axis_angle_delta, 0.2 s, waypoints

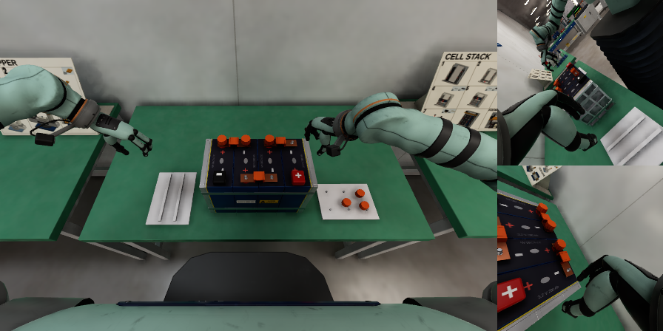R 437 -178 269, 0 0 -100, 91 42 0, 27, tips 12 12 105, 13 66 105, 5 37 61. L 404 293 282, 0 0 -100, -1 100 0, 38, tips 13 -14 104, 18 -65 105, 3 -65 105. Base. Head 0 54. Camera 90 0 704, 54 0 -84, 0 -100 0

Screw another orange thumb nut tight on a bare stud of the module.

right position: -1.8 -4.8 -0.5; rotation: 0.00 0.01 1.00 6.0; gripper: 2.6; thumb: 0.0 0.0 0.0; index: 0.0 0.0 0.0; middle: 0.0 0.0 0.1
left position: 0.0 0.0 0.0; gripper: 3.8; thumb: 0.0 0.0 0.0; index: 0.0 0.0 0.0; middle: 0.0 0.0 0.0
base: 0.0 0.0 0.0
